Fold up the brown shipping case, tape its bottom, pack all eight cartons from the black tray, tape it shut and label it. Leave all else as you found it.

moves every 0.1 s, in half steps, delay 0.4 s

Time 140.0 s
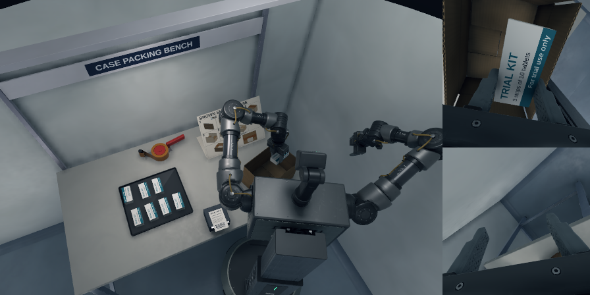C557 R682841475504593537490537408080e710739410 L580852463511599487565483426046e514765470

L503614497
L507612494
L507614488
L507614486
L507610488
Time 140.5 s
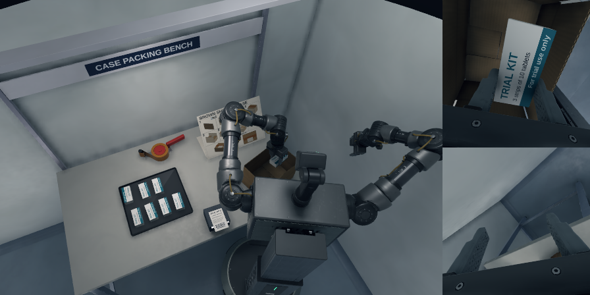C557 R682841474504593537490537408080e710739410 L580861463511599487565483426046e516770471

L506604490
L507580494
L505554497
L505536497e513522495
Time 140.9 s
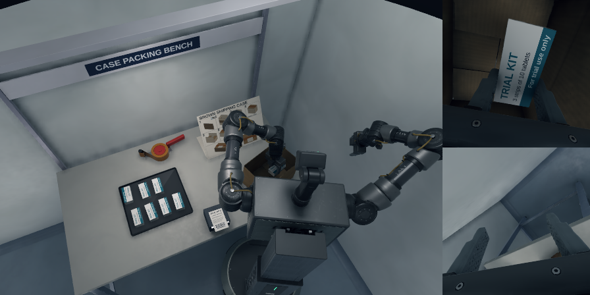C557 R682841475504593537490537408080e710739410 L582885461511598486564483426046e520788472

L503532495500500500514
L501520498500500500511
L500508500
hold
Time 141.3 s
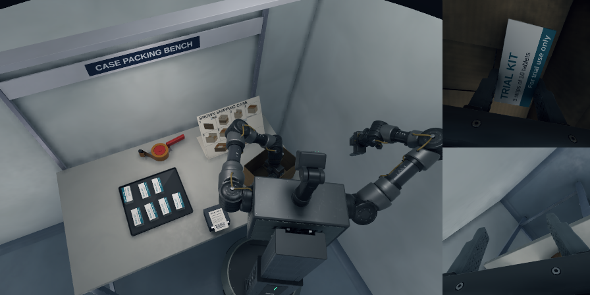C557 R682841475504593537490537408080e710739410 L583902460511599487565483426046e524801470

hold
hold
hold
hold
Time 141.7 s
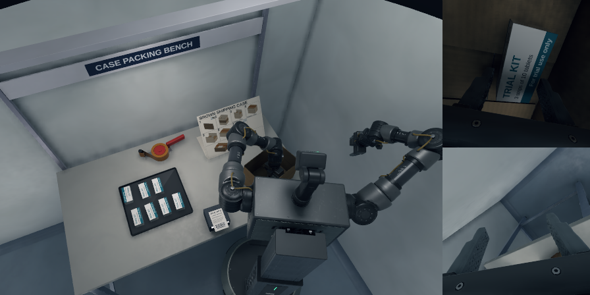C557 R682841475504593537490537408080e710739410 L584907459511599487565483426057e525804469

hold
hold
L498500500
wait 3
L497454503
L493408506
L490386511
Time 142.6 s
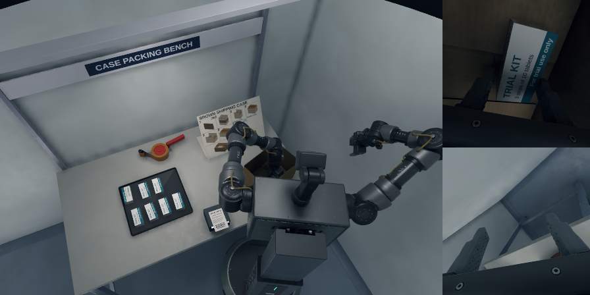C557 R682841475504593537490537408080e710739410 L584907459511599487565483426057e525804469

L490386511
L489386515e476412504
L489388515e477410499
L493388512
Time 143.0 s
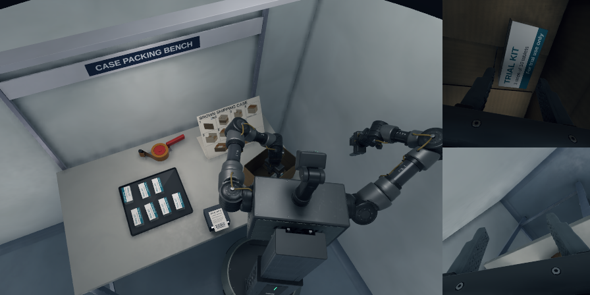C557 R682841475504593537490537408080e710739410 L583892460511599487564483425057e521793471

L489394507500498500507
L459414502500492500500
L423444498499486502500
L396472497499482504500
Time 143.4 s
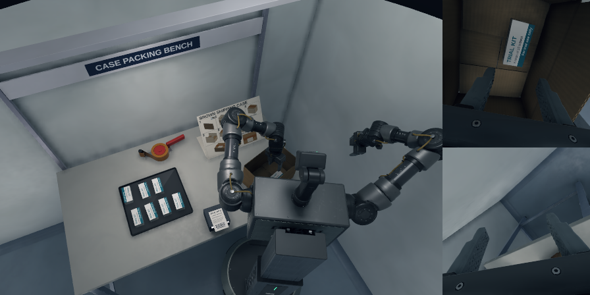C557 R682841475504593537490537408080e710739410 L581872463511599487565483426057e517780472

L385490493499478506500
L383498494499476506500e394488479
L386500495499478504500
L390504496499478504500
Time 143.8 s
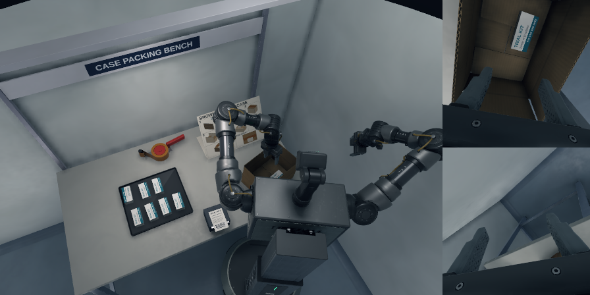C557 R682841474504593537490537408080e710739410 L567855463511599488571484431064e502766469

L388510497499478506500
L388514497499478506500
L386518497499478506500
L386520499501478504500e406514445
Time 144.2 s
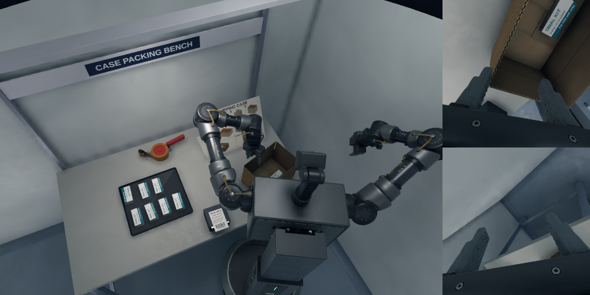C557 R682841475504593537490537408080e710739410 L546855462510599490581486442064e485765465

L388524497501478504500e413514441
L388524497501478504500
L390524496501478506500
L392524498501478506500
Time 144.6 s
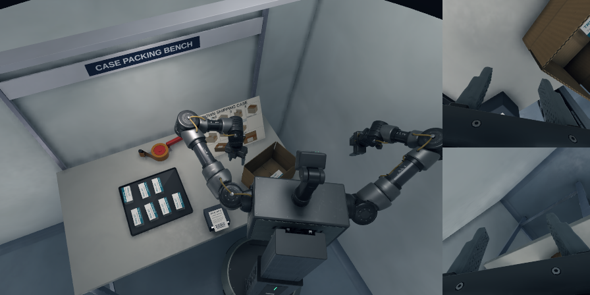C557 R682841475504593537490537408080e710739410 L520859461508599492590489458064e459769453

L392524496501476506500
L392522496501476504500
L389522494501478504500
L388522497501478504500e451518426
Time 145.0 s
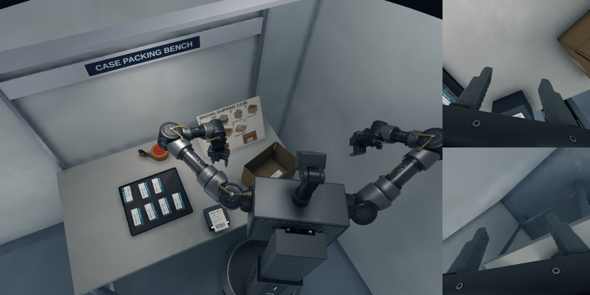C557 R682841475504593537490537408080e710739410 L497864460506600493596492473064e442774439

L390522498501478504500e461514433
L390520498501480504500
L392520498503480503500
L390520498503480503500
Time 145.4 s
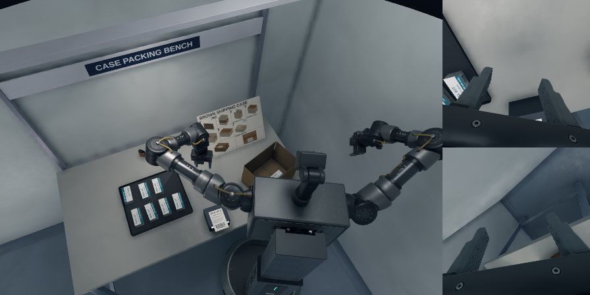C557 R682841474504593537490537408080e710739410 L474869459505600495599494490064e430779424

L388520497501478506500
L388518497501476506500
L393516500503476503500
L392512498503476503500
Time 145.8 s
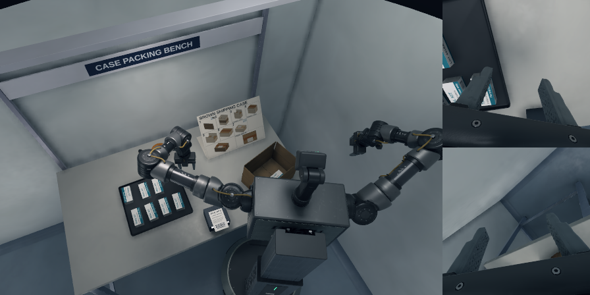C557 R682841475504593537490537408080e710739410 L451873459504600497600496504064e424783411

L390510496503476505500
L388512497503476505500
L396514497503478503500
L435508497503486503500
